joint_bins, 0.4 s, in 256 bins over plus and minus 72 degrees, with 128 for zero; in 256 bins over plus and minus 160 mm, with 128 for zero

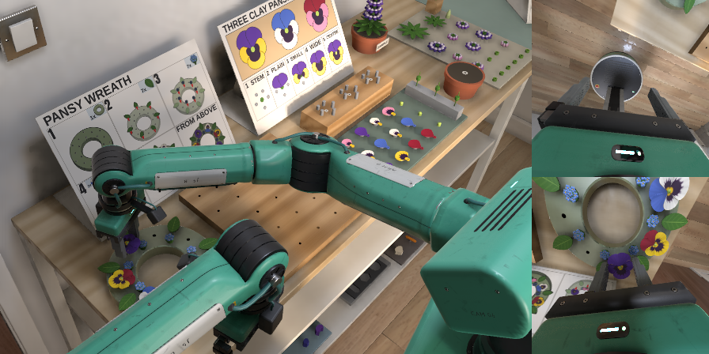R joints 74 16 -71 65 -111 95 33, 725 -93 76, 1 0 -100, -22 98 0, 44. L joints 93 21 -78 128 -80 99 -72, 359 22 232, -1 0 -100, 0 -100 0, 110. Torso joints 580. Base. Camera 144 382 1019, 34 -60 -72, -85 -53 4

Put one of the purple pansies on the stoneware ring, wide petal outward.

129 126 128 123 128 127 126 79 128 128 128 128 128 128 128 255 128 128 128 128
